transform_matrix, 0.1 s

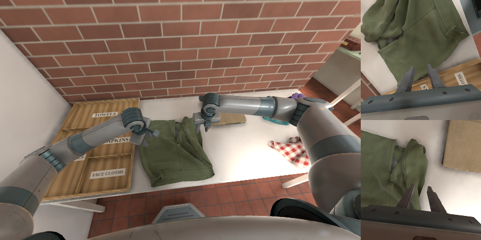R 555 -186 929, 15 0 -99, 1 -100 1, 44. L 514 127 939, 21 -1 -98, -91 37 -20, 43. Base. Head -7 51. Camera 131 -9 1565, 63 -7 -78, -11 -99 0
right matrix: 0.988 0.012 0.151 0.555 0.013 -1.000 -0.005 -0.186 0.151 0.007 -0.989 0.929; gripper: 0.044
left matrix: -0.364 -0.907 0.213 0.514 -0.929 0.370 -0.010 0.127 -0.070 -0.202 -0.977 0.939; gripper: 0.043
base: 0.000 0.000 0.000
head: -0.114 0.884

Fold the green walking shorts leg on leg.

right matrix: 0.984 0.029 0.175 0.579 0.031 -1.000 -0.005 -0.180 0.175 0.010 -0.984 0.929
left matrix: -0.153 -0.962 0.226 0.537 -0.988 0.154 -0.015 0.132 -0.021 -0.226 -0.974 0.938
